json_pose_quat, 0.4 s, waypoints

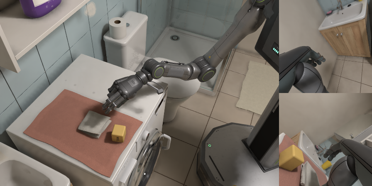R 827 -149 106, 68 1 -73, 63 50 59, 85, tips 17 5 148, 28 108 149, 8 108 149, -12 48 78, -25 46 71. L 688 496 165, 0 0 -100, -100 0 0, 114, tips 18 13 147, 25 -124 148, 5 -124 149, -15 -125 145, -33 -123 122. Camera 957 555 992, -22 -63 -75, -95 33 1
{"right": {"position": [0.827, -0.149, 0.106], "rotation": [0.317, 0.463, 0.807, 0.186], "gripper": 0.085, "thumb": [0.017, 0.005, 0.148], "index": [0.028, 0.108, 0.149], "middle": [0.008, 0.108, 0.149], "ring": [-0.012, 0.048, 0.078], "little": [-0.025, 0.046, 0.071]}, "left": {"position": [0.688, 0.496, 0.165], "rotation": [0.001, 0.707, -0.707, -0.001], "gripper": 0.114, "thumb": [0.018, 0.013, 0.147], "index": [0.025, -0.124, 0.148], "middle": [0.005, -0.124, 0.149], "ring": [-0.015, -0.125, 0.145], "little": [-0.033, -0.123, 0.122]}}

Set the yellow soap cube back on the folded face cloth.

{"right": {"position": [0.819, -0.080, 0.106], "rotation": [0.371, 0.285, 0.884, 0.001], "gripper": 0.088, "thumb": [0.018, 0.003, 0.148], "index": [0.028, 0.109, 0.149], "middle": [0.008, 0.109, 0.149], "little": [-0.025, 0.047, 0.070]}, "left": {"rotation": [0.000, 0.707, -0.707, -0.001]}}
